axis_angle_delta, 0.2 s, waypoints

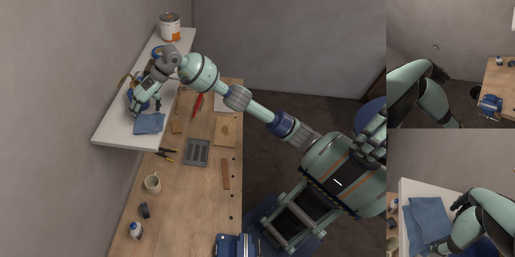R 597 -574 592, 7 -19 -98, 99 8 6, 62, tips 29 7 124, 21 99 126, 4 69 122, -10 31 87. L 313 -32 790, 0 0 -100, -100 0 0, 96, tips 15 12 123, 21 -106 124, 4 -106 125, -13 -107 122. Camera 784 -28 1144, -38 -52 -76, -81 59 0

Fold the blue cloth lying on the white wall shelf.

right position: 0.0 0.0 0.0; gripper: 6.8; thumb: 0.0 0.0 0.0; index: 0.0 0.0 0.0; middle: 0.0 1.3 0.4; ring: 0.0 0.0 0.0
left position: 0.0 0.0 0.0; rotation: -0.53 -0.83 -0.17 0.1
